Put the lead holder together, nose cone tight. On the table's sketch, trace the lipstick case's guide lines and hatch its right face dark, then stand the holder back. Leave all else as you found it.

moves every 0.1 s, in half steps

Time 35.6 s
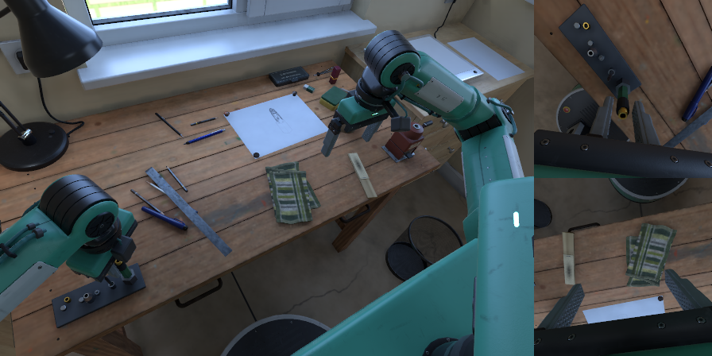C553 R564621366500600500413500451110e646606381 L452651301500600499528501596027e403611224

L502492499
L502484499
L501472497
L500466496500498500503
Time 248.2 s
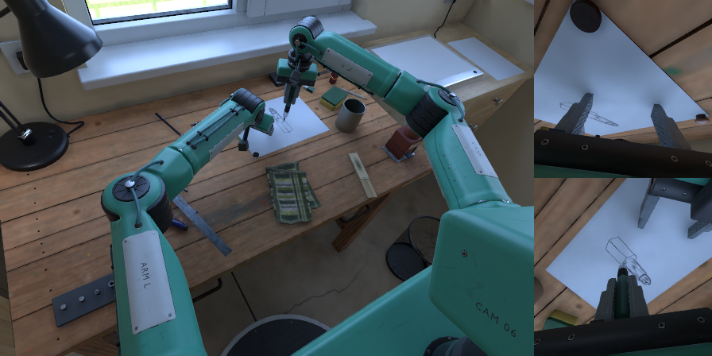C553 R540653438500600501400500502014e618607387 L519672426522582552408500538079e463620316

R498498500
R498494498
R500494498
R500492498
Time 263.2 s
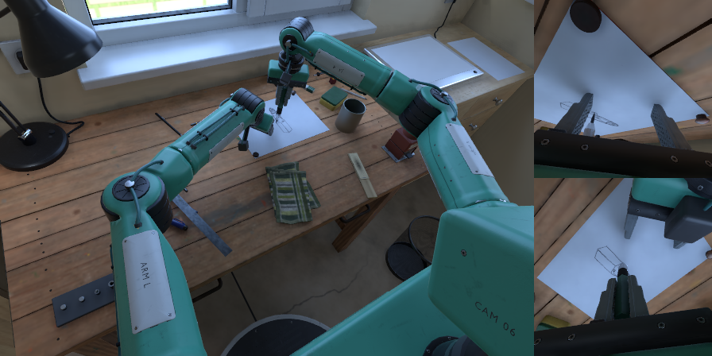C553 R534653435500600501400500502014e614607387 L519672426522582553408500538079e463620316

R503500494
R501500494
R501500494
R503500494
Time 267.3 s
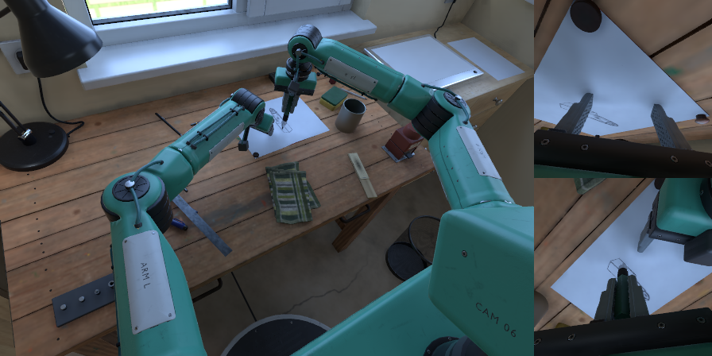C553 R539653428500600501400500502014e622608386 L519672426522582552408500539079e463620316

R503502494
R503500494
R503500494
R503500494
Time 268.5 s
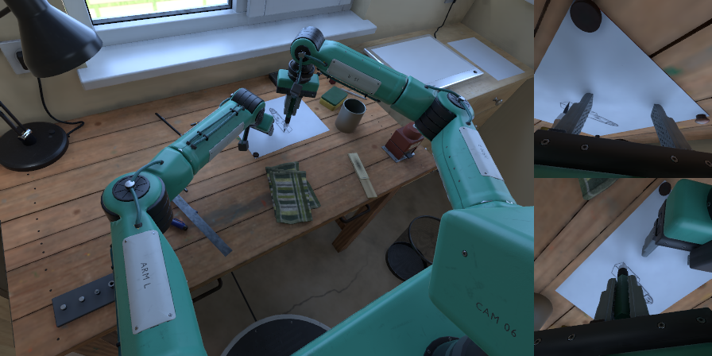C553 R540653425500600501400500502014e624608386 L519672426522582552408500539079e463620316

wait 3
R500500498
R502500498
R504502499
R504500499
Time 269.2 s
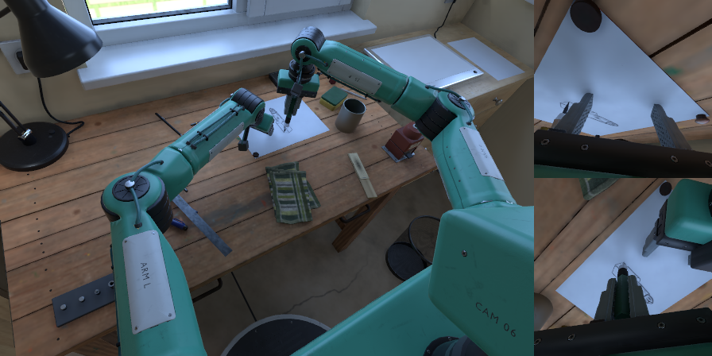C553 R541653425500600501400500502014e625608386 L519672426522582552408500539079e463620316

R506500499
R506500499
R506500499
R504500499
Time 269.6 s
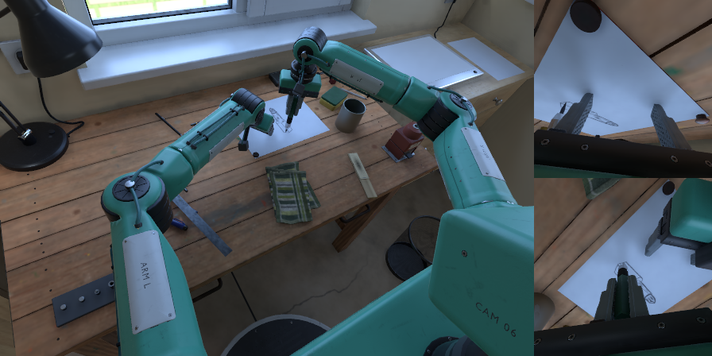C553 R542653425500600501400500502014e626608386 L519672426522582552408500539079e463620316

R504500499
R504502499
R504502499
R506502501
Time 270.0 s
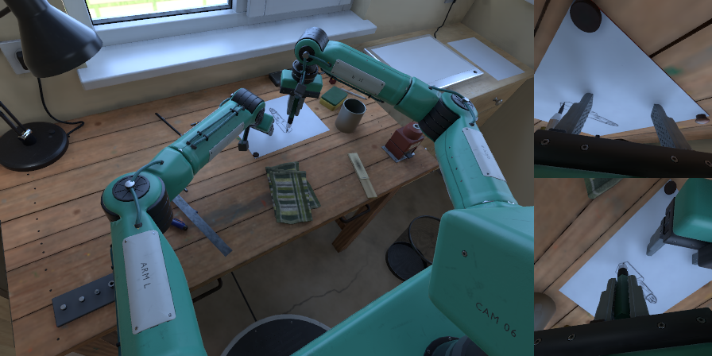C553 R543653425500600501400500502014e627608386 L519672426522582552408500539079e463620316

R506502501
R506502501
R506502501
R506502501
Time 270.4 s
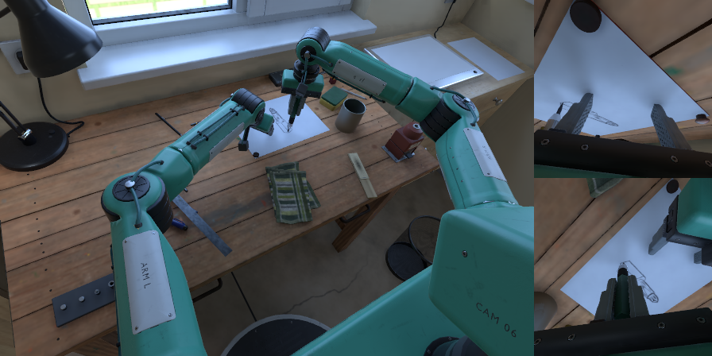C553 R544653426500600500400500502014e627608386 L519672426522582552408500539079e463620316

R506502501
hold
hold
hold
hold
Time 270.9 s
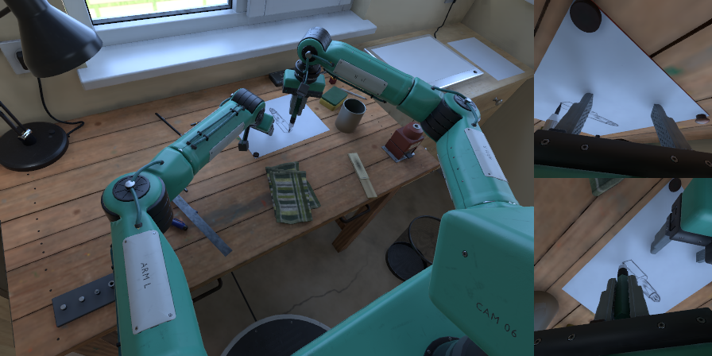C553 R545653426500600500400500502014e628608386 L519672426522582553408500539079e463620316

R500500498
hold
R498498498
hold
R498496498
R498494498
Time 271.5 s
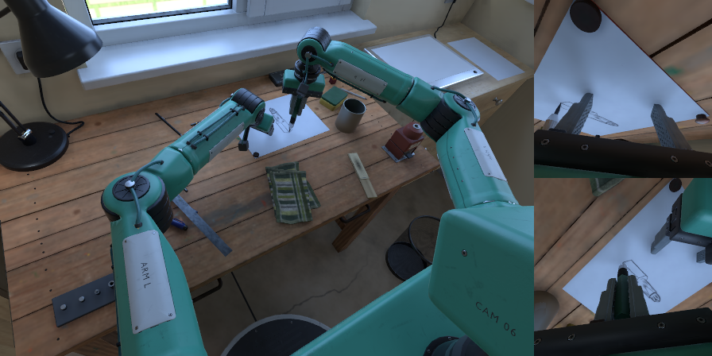C553 R545653426500600501400500502014e628608386 L519672426522582552408500539079e463620316

R498494500
hold
hold
hold
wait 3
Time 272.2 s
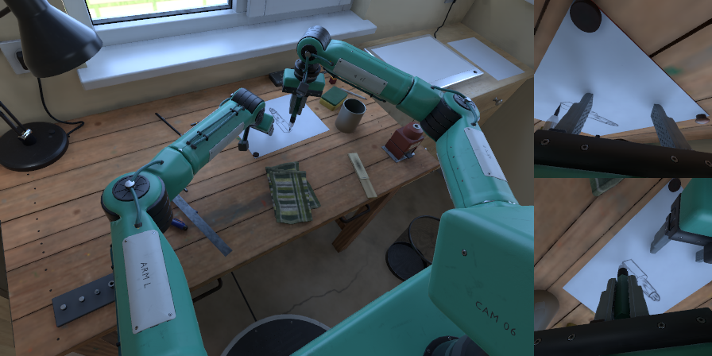C553 R544652426500600501400500502014e627608386 L519672426522582552408500538079e463620316

R500502500
R500504500
R500504498
R502502498
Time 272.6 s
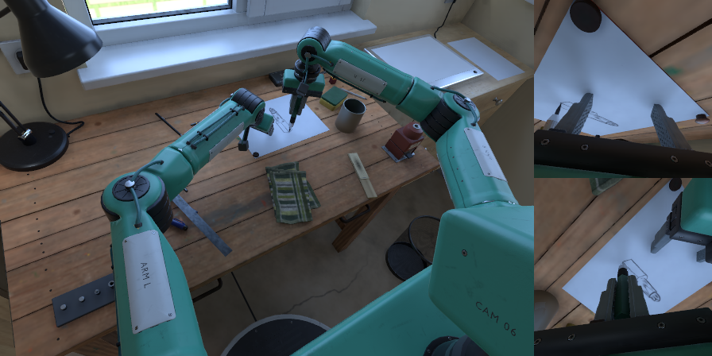C553 R545653426500600501400500502014e628608386 L519672426522582552408500538079e463620316

R504502503
R505502507
R505502509
R505502507
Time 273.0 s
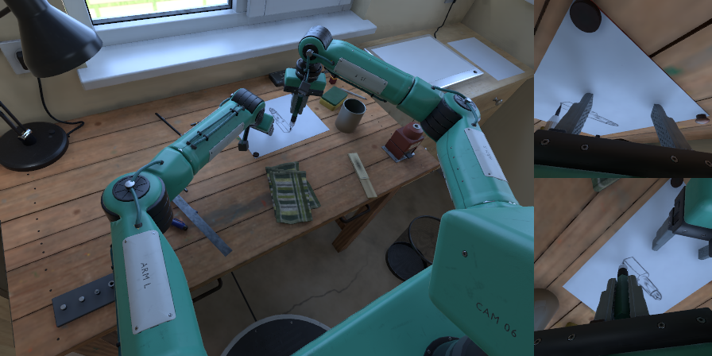C553 R546653428500600500400500502014e628608386 L519672426522582553408500538079e463620316

R507502507
R507502509
R507502509
R507502507
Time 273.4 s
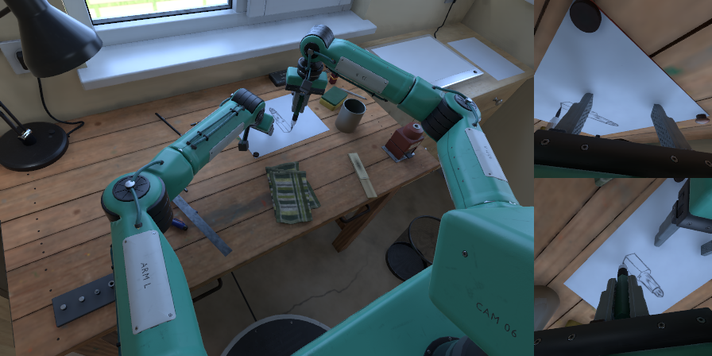C553 R547653429500600500400500502014e628608386 L519672426522582553408500538079e463620316

hold
hold
R498498498
R497492495
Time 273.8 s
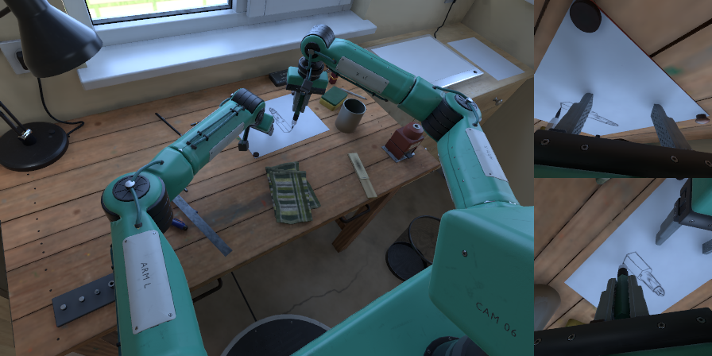C553 R547653430500600500400500502014e628608386 L519672426522582553408500538079e463620316

R492492489
R487494482
R487498482
R490500484
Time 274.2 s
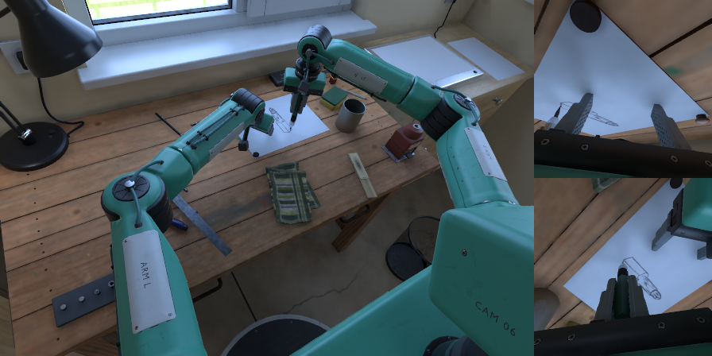C553 R545652427501600501400501502014e628608386 L519672426522582553408500538079e463620316

R495504491
R499506496
R500502500
hold
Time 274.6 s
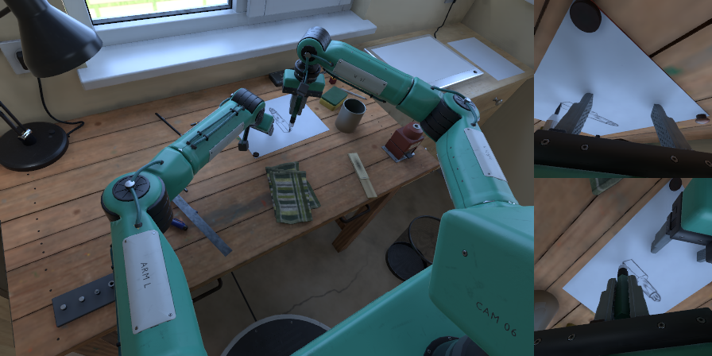C553 R545653426500600501400500502014e628608386 L519672426522582553408500538079e463620316

R502500502
R503500507
R507500509500500500500
R507500509
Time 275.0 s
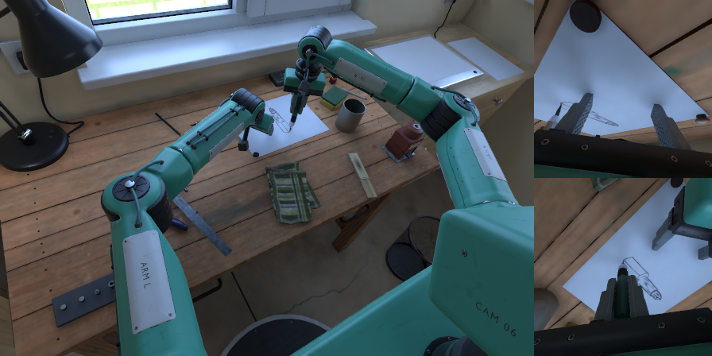C553 R546653428500600500400500502014e628608386 L519672426522582553408500538079e463620316

R507502509
R507502509
R507502507
R505502507
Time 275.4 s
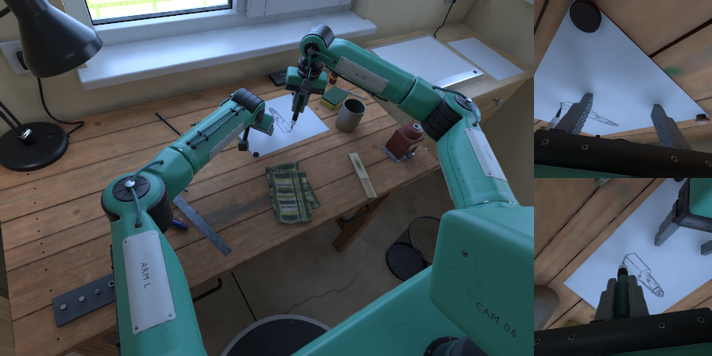C553 R547653430500600500400500502014e628608386 L519672426522582553408500538079e463620316

hold
hold
R500496498
R499494496
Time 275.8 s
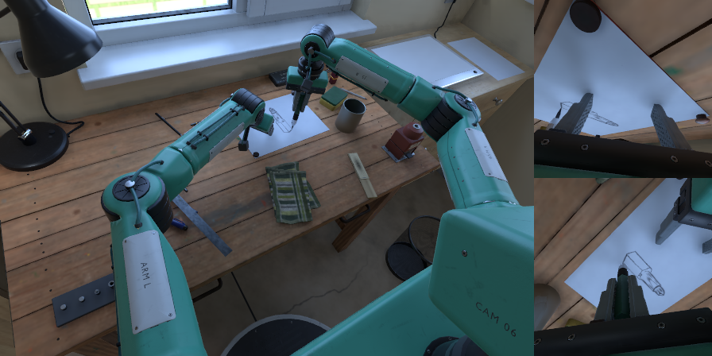C553 R547653430500600500400500502014e628608386 L519672426522582553408500538079e463620316

R492492489
R485494481
R487496482
R492500485
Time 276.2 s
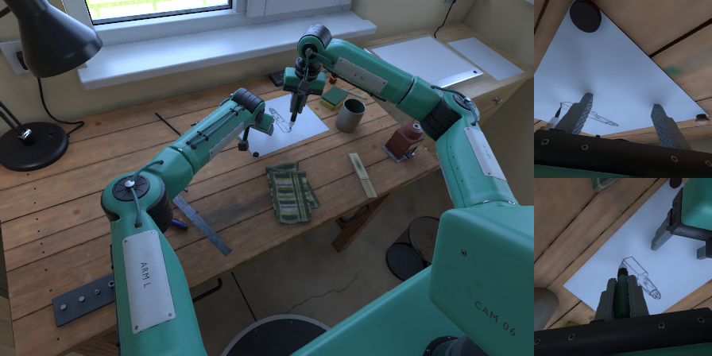C553 R545652427500600500400500502014e627608386 L519672426522582553408500538079e463620316

R497504491
R499504496
R498502498
R500500498
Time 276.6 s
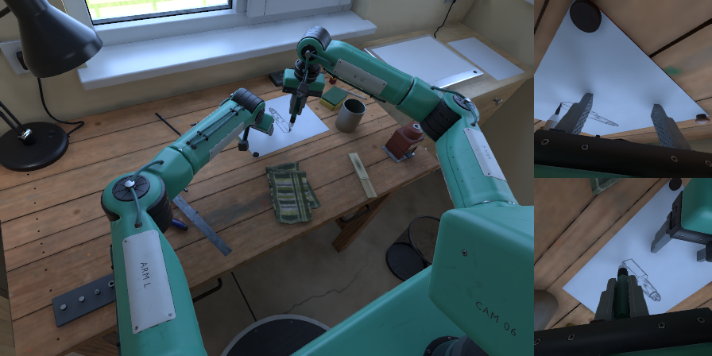C553 R545653427500600500400500502014e627608386 L519672426522582553408500538079e463620316

R502500502
R505500507
R505500509
R507502509
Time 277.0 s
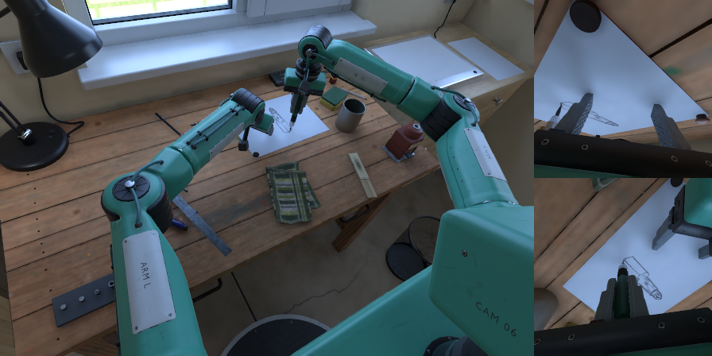C553 R546653428500600500400500502014e628608386 L519672426522582553408500538079e463620316

R505500507
R507500507
R507502507
R507502507
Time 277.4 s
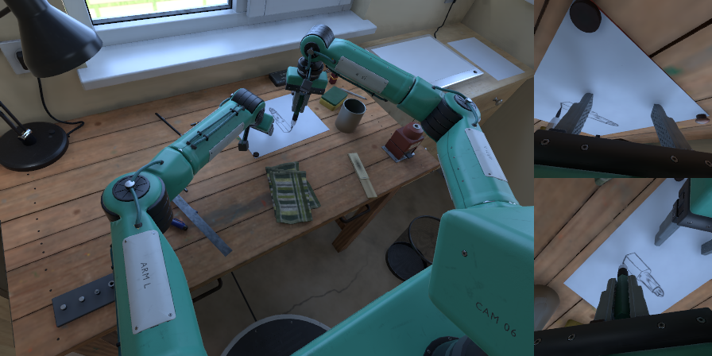C553 R547653430500600500400500502014e628608386 L519672426522582553408500538079e463620316

hold
R502500500
R498496500
R496492497
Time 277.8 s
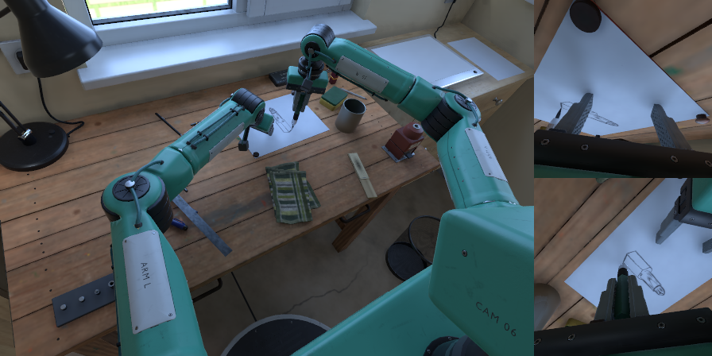C553 R547653430500600500400500502014e628608386 L519672426522582553408500538079e463620316

R490492488
R485494481
R485498481
R490502484e496496501
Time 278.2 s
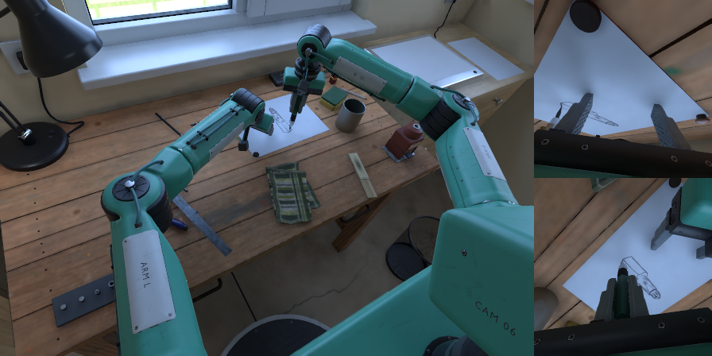C553 R544652427500600500400500502014e627608386 L519672426522582553408500538079e463620316

R498504490 Le508502503
R501502496e498502500
hold
R500504498
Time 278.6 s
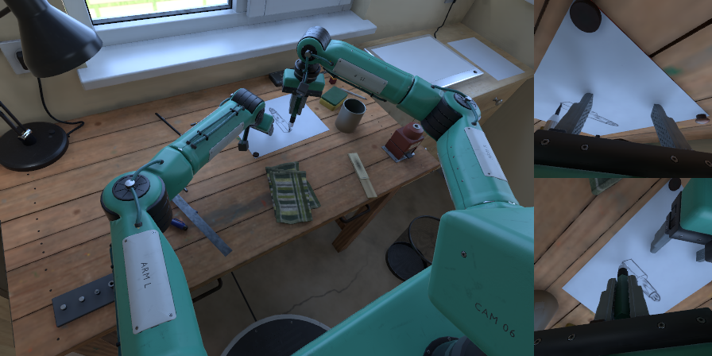C553 R544653427500600500400500502014e627607386 L519672426522582553408500538079e463619316

R501502504
R505500507
R507500507
R507500509
